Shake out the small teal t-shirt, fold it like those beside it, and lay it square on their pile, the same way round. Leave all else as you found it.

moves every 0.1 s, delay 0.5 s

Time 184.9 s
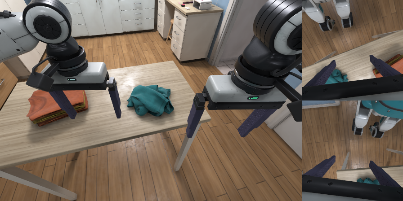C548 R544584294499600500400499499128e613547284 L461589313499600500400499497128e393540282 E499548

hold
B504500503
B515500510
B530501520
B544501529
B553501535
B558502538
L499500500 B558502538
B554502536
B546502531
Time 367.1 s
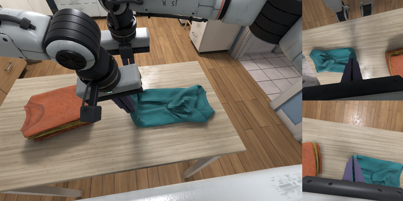C555 R484591342498599515599500513004e558524310 L488592308515597520402518488003e404514280 E492554

R525494501498500502500 L526494502499501497500
R524496503498500502500 L527495503499501496500
R523498503497500503500 L526497503499501496500
R524501503497500503500 L526500503499501496500
R526503504497500502500 L526503502499501496500
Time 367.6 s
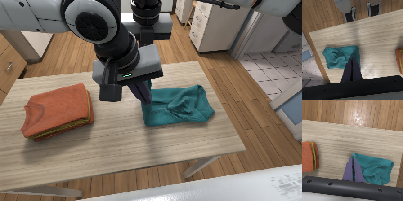C555 R497584344494599510599505512004e572522309 L501584310521596518403523489003e412512283 E492554

R526504504497500502500 L525504502499501496500
R524507504498500502500 L524506502499501497500
R523509502498500502500 L524508502499501497500e517505505
R523510501498501502500 L523510502499501496500
R523511501498501502500 L522511503499501496500
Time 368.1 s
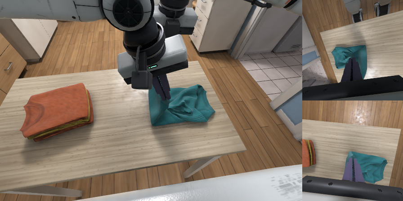C555 R511581345489599506599510512004e585523307 L515581311527595514405529490003e422512287 E492554

R522514502497500502500 L521512503499501497500
R521516502497500502500 L521514502499501497500
R520518503498500502500 L521516502499501497500
R518518503499500502500 L521517501499500497500
R518519502499500502500 L519518501500500497500
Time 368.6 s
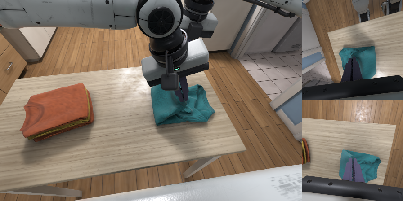C555 R523585346486599502598514511004e596527303 L527585312532594512406533491003e431516291 E492554

R517519501498500502500 L517519501500501497500
R516518501498500502500 L517518502499501497500e511511501
R515518501 L516517501e512510500
R515518501499500501500e507506494 L514517501500500498500e510512500
R515518502499500502500e507503495 L513517502500500498500
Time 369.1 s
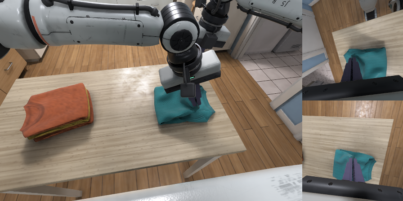C555 R535594348481598498598519510004e604533299 L540593313538592509408539491003e440524293 E492554

R513515502499500502500e505504496 L512516503499501498500
R511515501 L511516502499501498500
R509516502499501501500 L510516501
R507516502 L507517500500500499500
R504510501 L504510500
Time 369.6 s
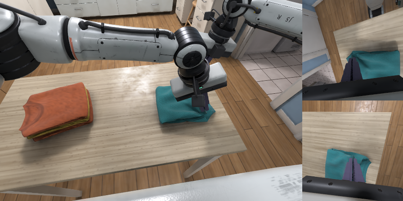C555 R544604348478597495597522510004e609537296 L549602314542591507410542492003e447530294 E492554

L502503499500500499500
hold
hold
hold
hold
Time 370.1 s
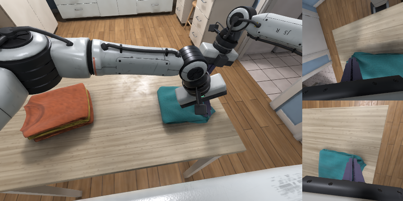C555 R550614349476597493596525509004e611541294 L555612315544590506411544492003e452538293 E492554

hold
R502499501500500500515 L503499500500500500514
R505499501500500500519 L505499501500500500520
R507499501 L506499501
R507499501500500500520 L506500501500500499521
R509499501 L509499501501500497500
R512499501 L512499503501500495500
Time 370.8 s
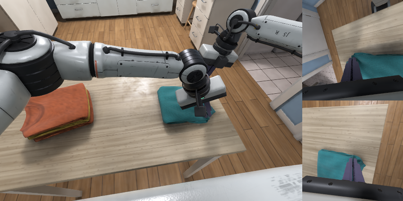C555 R550614349476597493597525509004e611541294 L555613315545589506411545492003e452538293 E492554

R514498502 L514498503501500493500
R514495503 L514496503501500493500
R512487503 L511488502
R507480502500500500504 L506479500500500499504
R495472500501500497500 L496472498500500502500
